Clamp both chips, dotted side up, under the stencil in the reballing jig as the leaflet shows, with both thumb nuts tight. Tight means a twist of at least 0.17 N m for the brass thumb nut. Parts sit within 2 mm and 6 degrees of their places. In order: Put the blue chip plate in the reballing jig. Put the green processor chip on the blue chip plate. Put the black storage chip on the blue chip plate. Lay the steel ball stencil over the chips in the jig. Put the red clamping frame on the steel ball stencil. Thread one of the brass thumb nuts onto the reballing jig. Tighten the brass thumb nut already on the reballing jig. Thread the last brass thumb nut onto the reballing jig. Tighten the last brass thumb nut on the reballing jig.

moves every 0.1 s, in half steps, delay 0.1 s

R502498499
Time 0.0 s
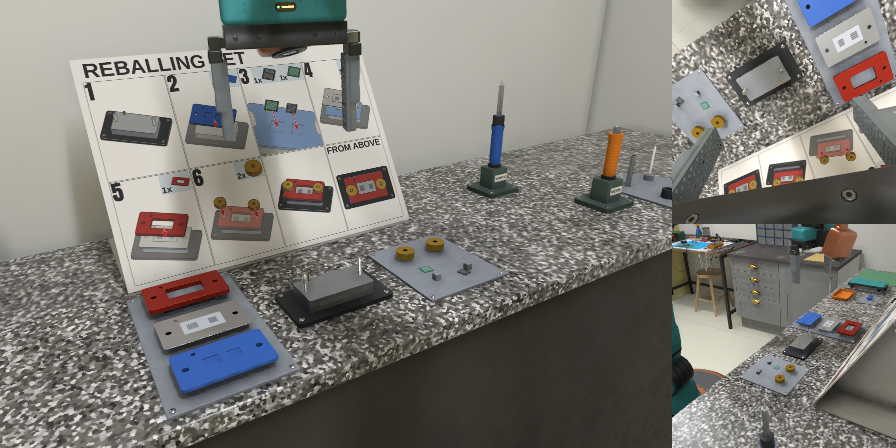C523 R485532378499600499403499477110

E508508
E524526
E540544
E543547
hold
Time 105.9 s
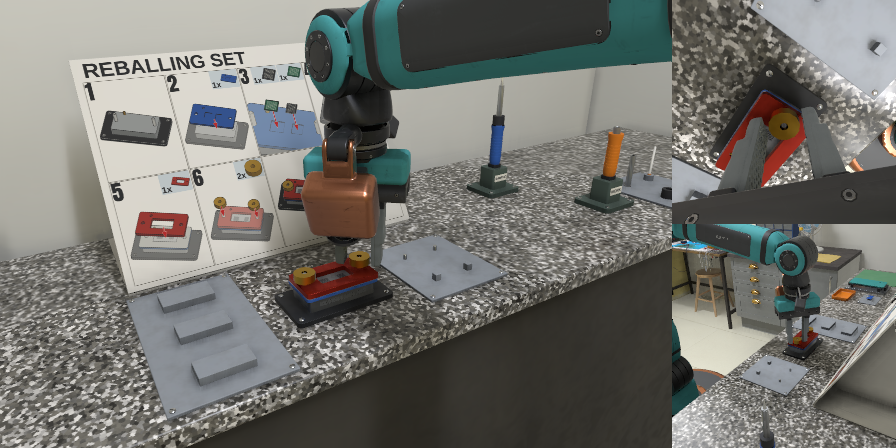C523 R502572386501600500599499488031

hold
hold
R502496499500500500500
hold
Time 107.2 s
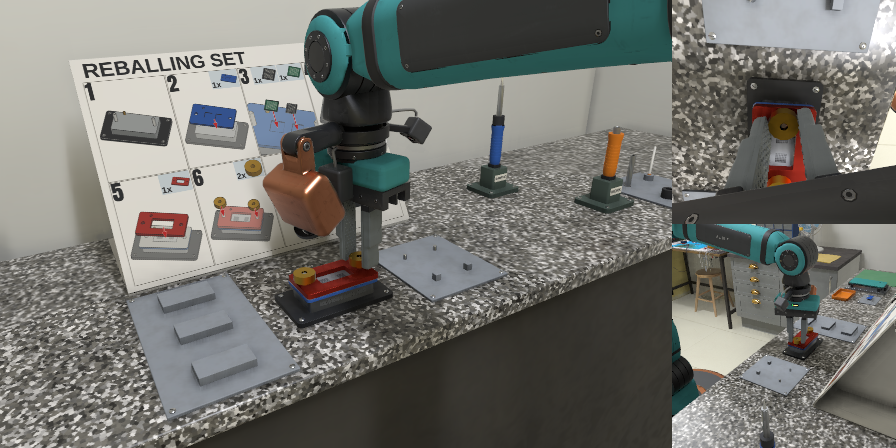C523 R502572386502600500565499424024

R502498497500624500500
R502498496500624500500
R503498497500622500500
R502498498500622500500
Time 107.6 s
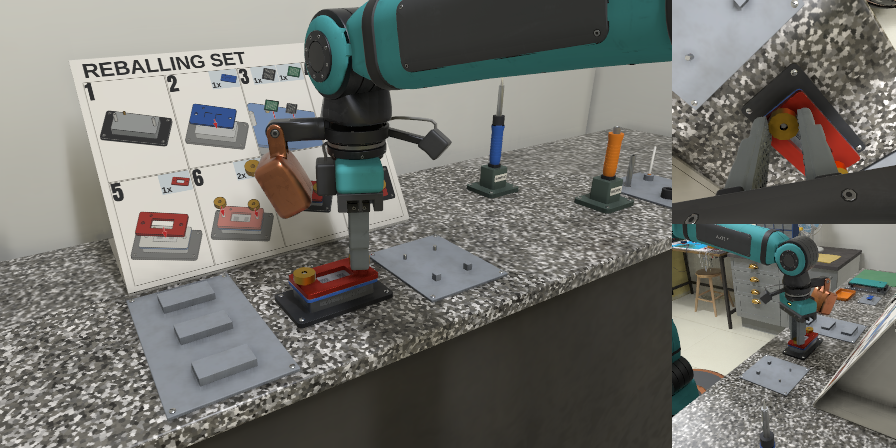C523 R502572386501600499493499400024

R502498498500624500500
R501498497500624500500
R502498496500624500500
R503498497500622500500
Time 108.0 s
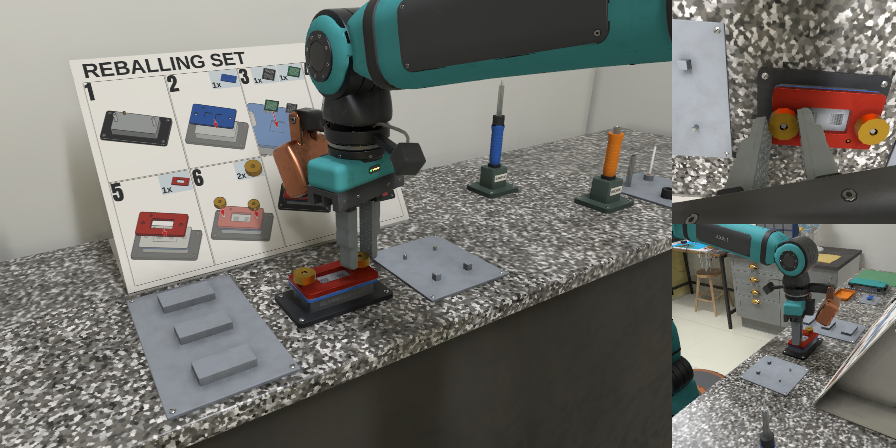C523 R502573386499600499425499434024

R502498497500624500500
R502498496500624500500
R501498496500624500500
R502500496500622500500
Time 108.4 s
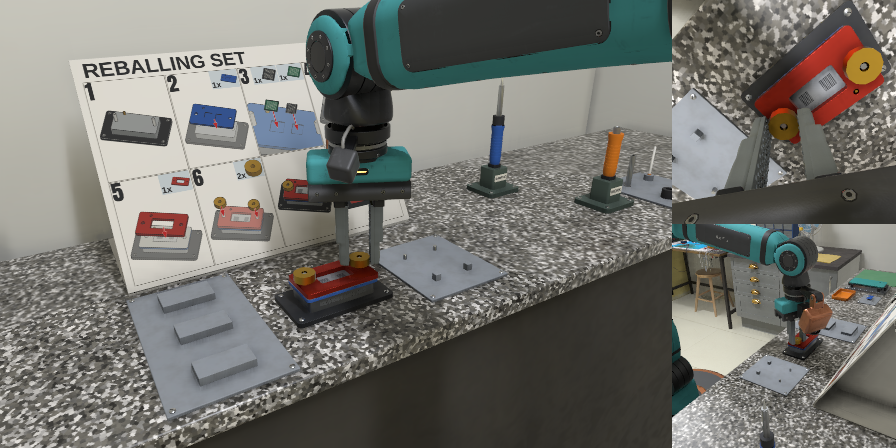C523 R502573386499600500400499506024

R501500496500624500500
R501500496500624500500
R501498495500624500500
R500498494499622501500
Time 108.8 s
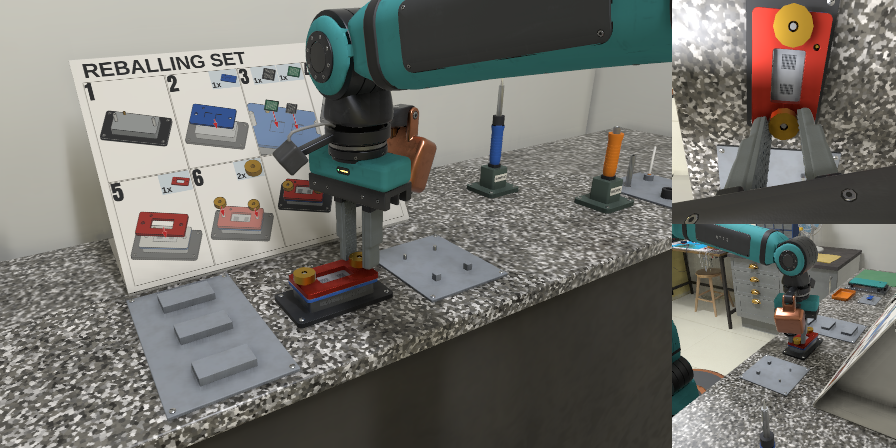C523 R502573386499600501433498574024

R501498496499622502500
R500500496499624502500
R501500496498624500500
R502498496498618500500
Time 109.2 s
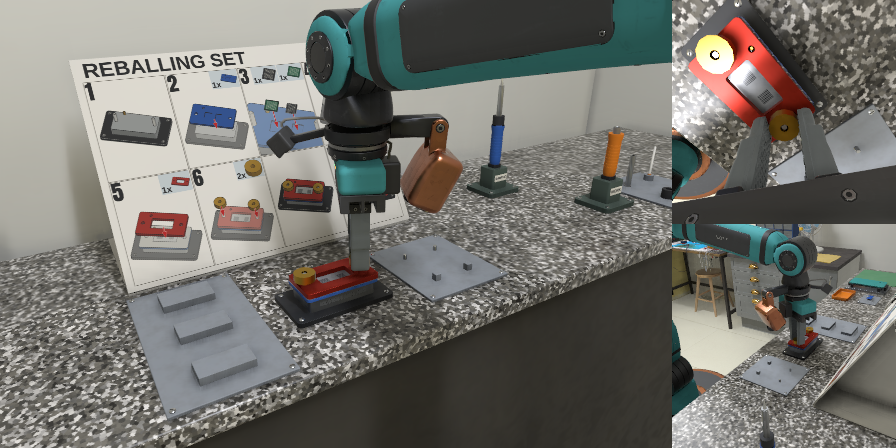C523 R502573386499600502504498600024

R503498495498582500500
hold
hold
hold
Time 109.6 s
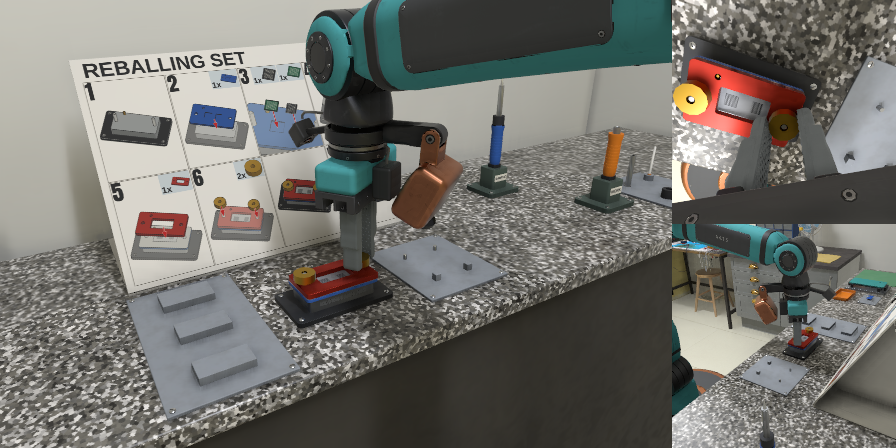C523 R502573386500600502547498588024

R502498495498502501514
R502498495498502501508
R501498497
hold
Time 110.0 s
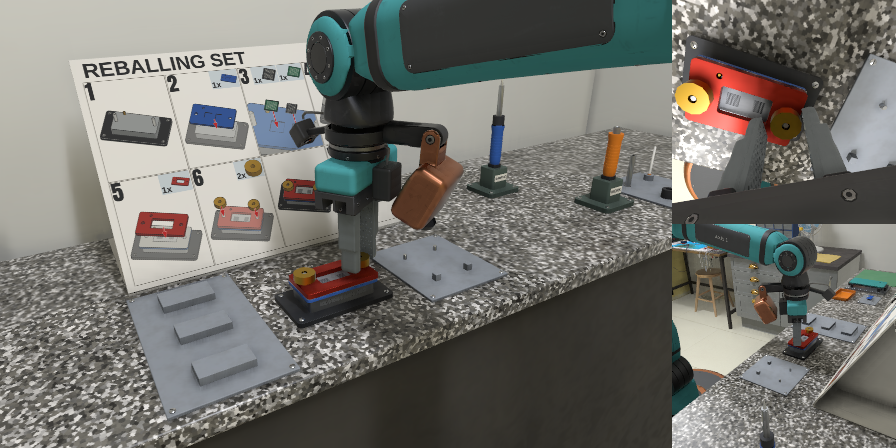C523 R502573386499600501548499588031

R502498499500492500500
R502498499500458500500
R502496499502418499500
R502496499502390499500
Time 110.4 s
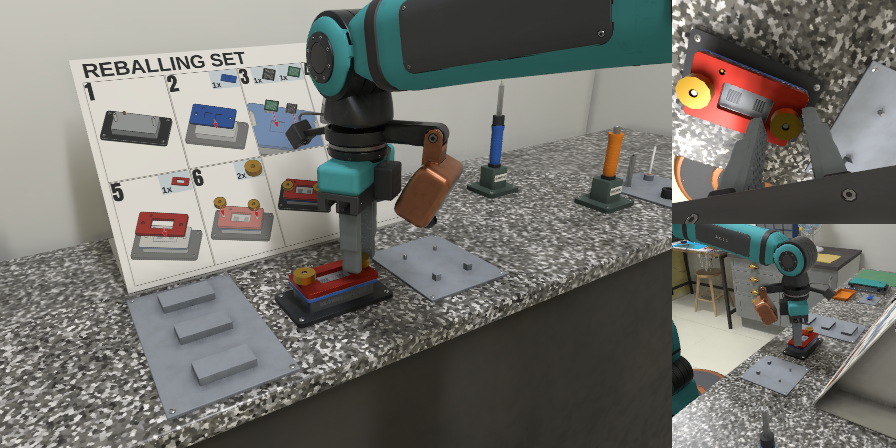C523 R502573386499600501535499594031

R501496498500380500500
R502498498500380500500
R500498498500380500500
R501498498502380501500
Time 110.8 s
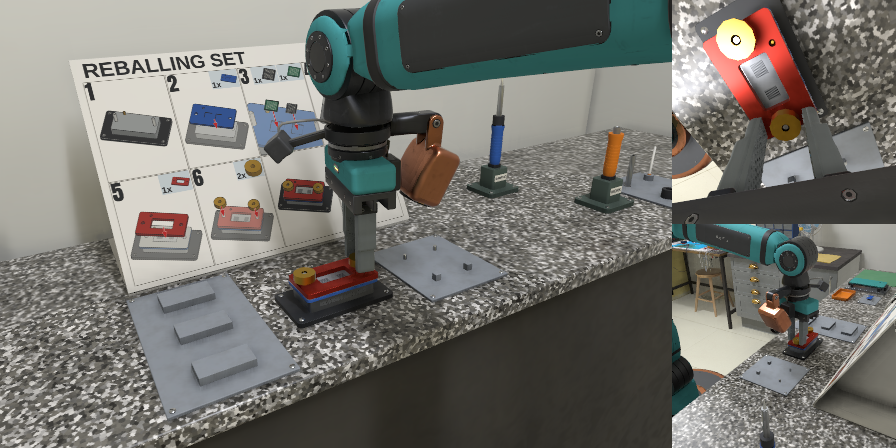C523 R502573386499600501463499593031

R501498498502380501500
R501498498502382501500
R502498499500388500500
R502498499500422500500
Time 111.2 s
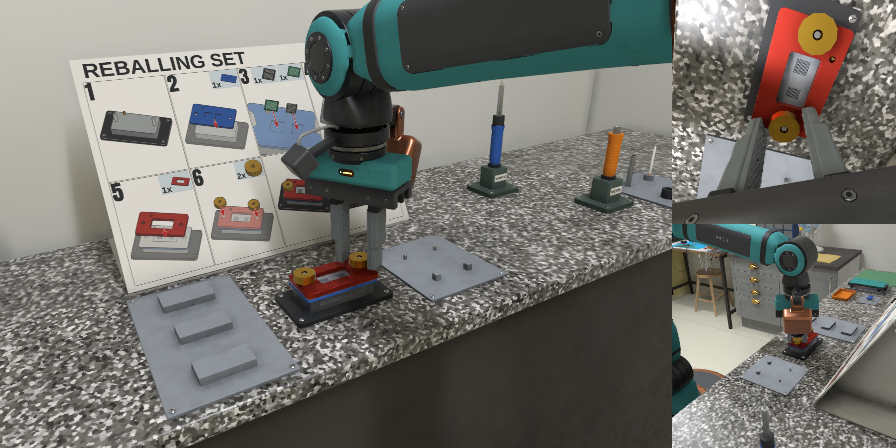C523 R501573386498600500409498542031

hold
hold
hold
R502496498500500500468
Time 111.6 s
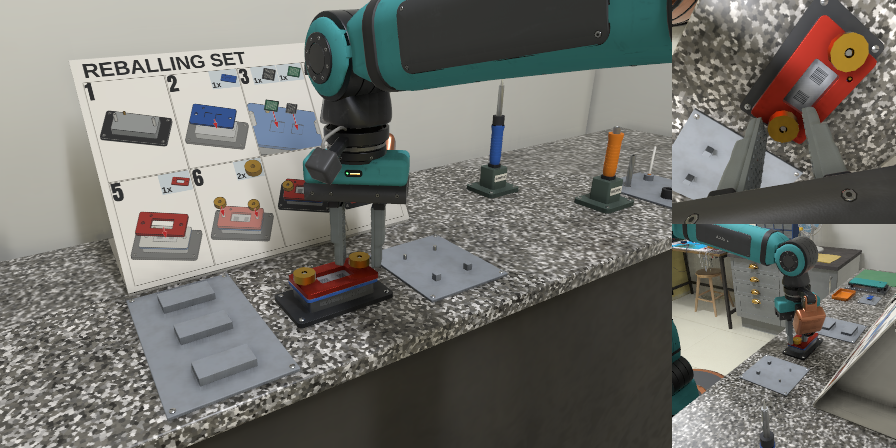C523 R502573386499600500402499518031

hold
hold
hold
R500496498500508500500
R500496500500542500500
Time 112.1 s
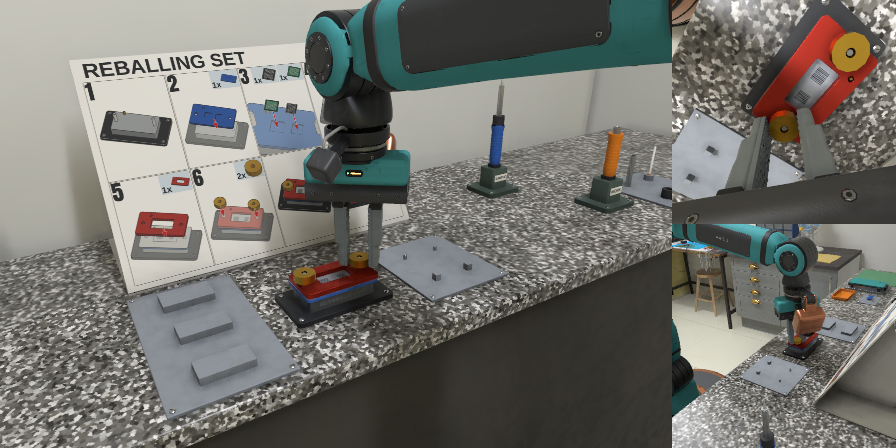C523 R502573386499600499402499518023

R500496500500574500500
R500498500500568502500
R501498497500538500500
hold
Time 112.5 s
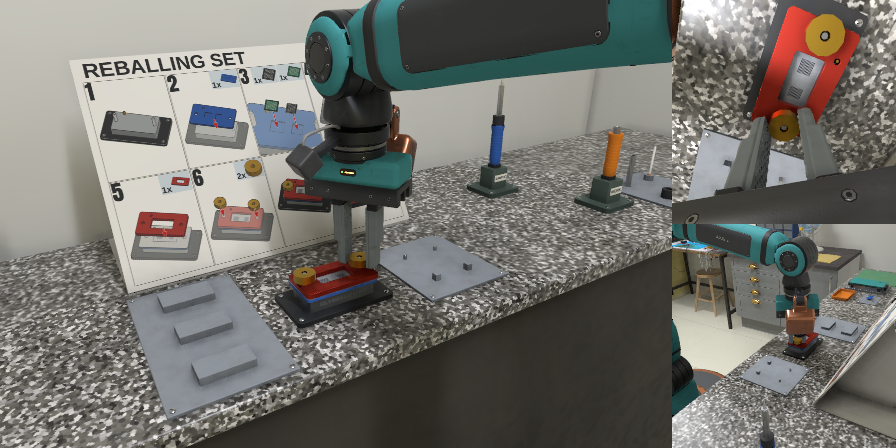C523 R502573386498600500412499548024

hold
hold
R502498499500540500500
R502498499500574500500
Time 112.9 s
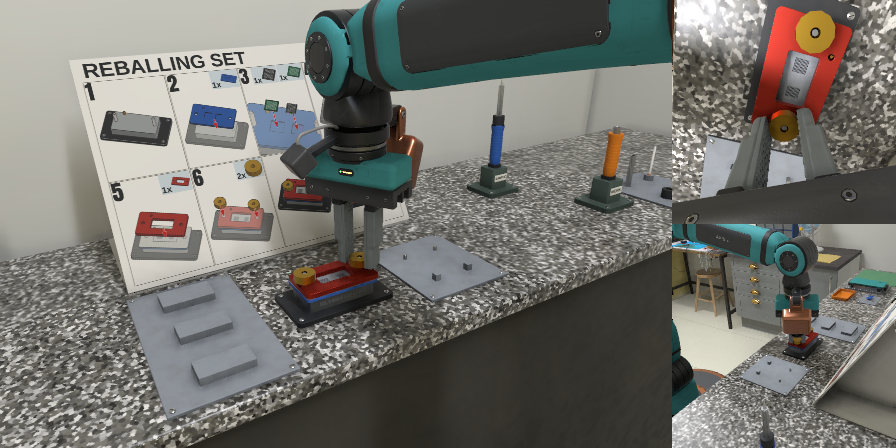C523 R502573386499600500415499552023

R502498499500572500500
hold
hold
hold
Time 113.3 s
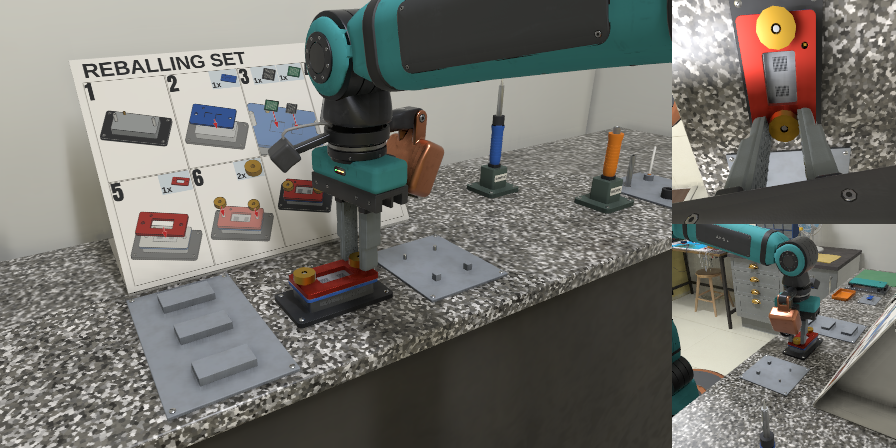C523 R502573386499600500438499579024

hold
hold
R501496498500502500521
hold
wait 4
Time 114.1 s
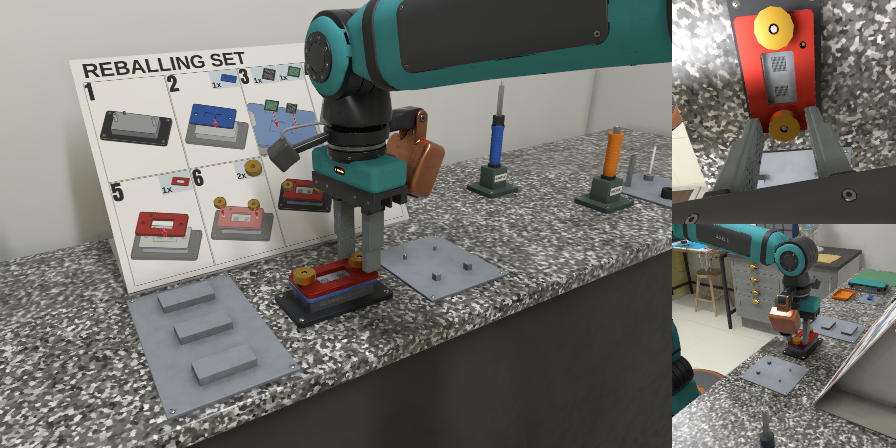C523 R502573386499600500439499579045

R503490500
R503476500
R508454493
R513434482
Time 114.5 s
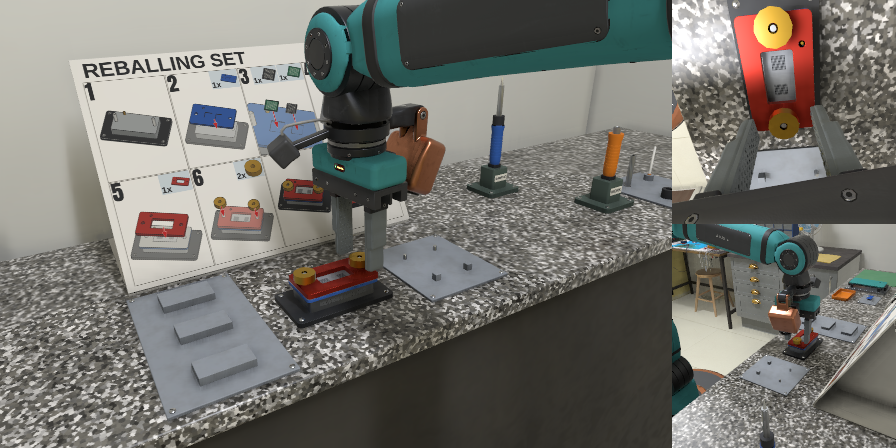C523 R502571386499600500439499580045

R520426470
R522428464
R518444466
R515458474
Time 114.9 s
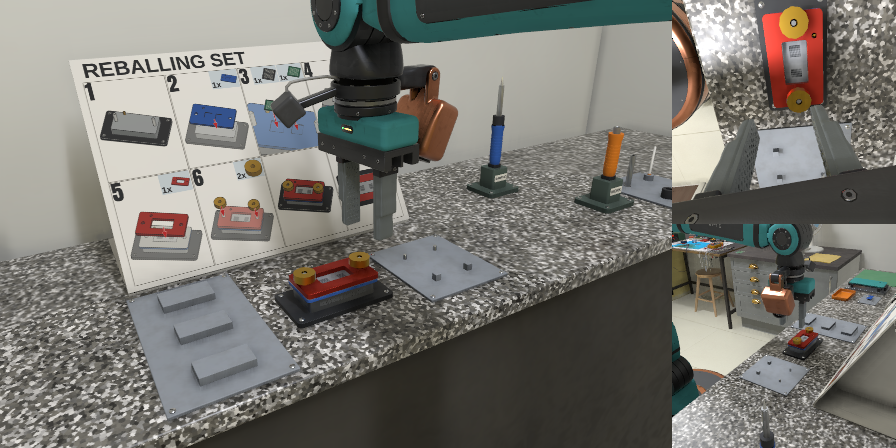C523 R504559382499600501439499580045

R510474483
R507486490
hold
hold
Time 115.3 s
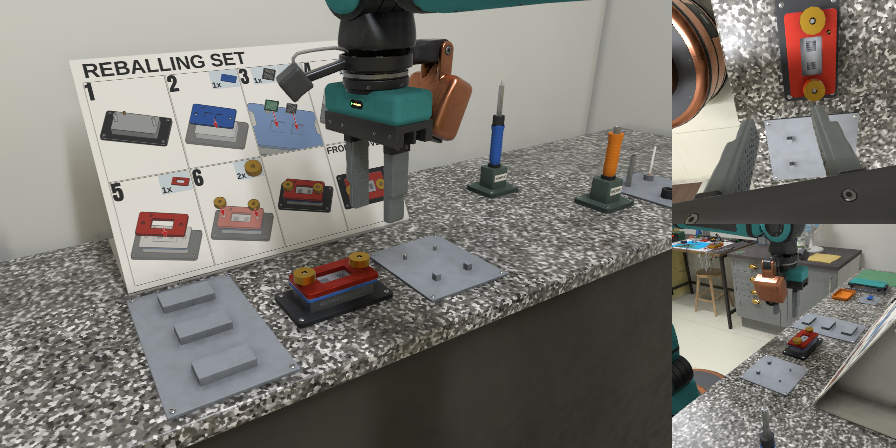C523 R506554379499600500439499580045

hold
hold
hold
hold
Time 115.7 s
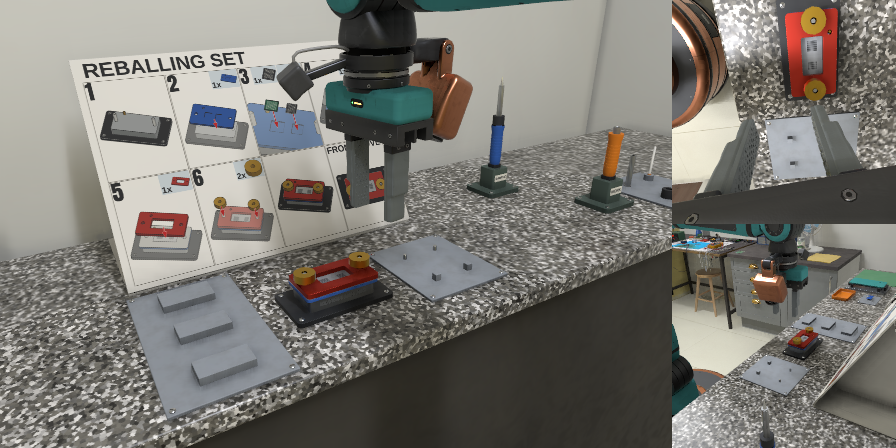C523 R506554379499600500439499580045

hold
hold
hold
hold
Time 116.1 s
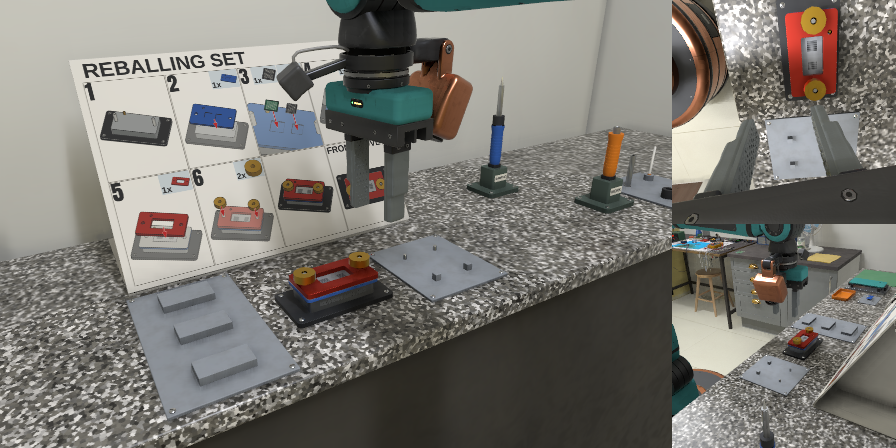C523 R506554379499600500439499580045

done
